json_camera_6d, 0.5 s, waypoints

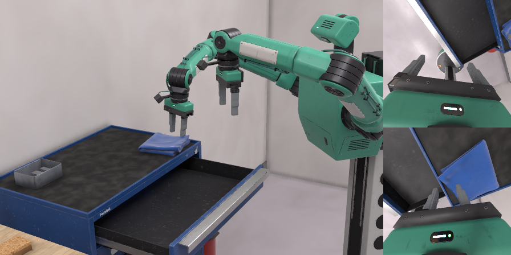R -52 13 1943, -5 93 37, -72 -29 63, 46. L 117 -68 1637, 3 94 33, -25 -31 92, 110. Camera 1702, -3 -94 -33
{"right": {"position": [-0.052, 0.013, 1.943], "rotation": [-0.690, 0.234, -0.685, -0.722, -0.285, 0.630], "gripper": 0.046}, "left": {"position": [0.117, -0.068, 1.637], "rotation": [-0.967, 0.109, -0.229, -0.252, -0.312, 0.916], "gripper": 0.110}}

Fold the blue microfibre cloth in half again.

{"right": {"position": [-0.056, 0.050, 1.930], "rotation": [-0.894, 0.168, -0.415, -0.447, -0.292, 0.845], "gripper": 0.043}, "left": {"position": [0.117, -0.069, 1.637], "rotation": [-0.967, 0.108, -0.229, -0.252, -0.312, 0.916], "gripper": 0.110}}
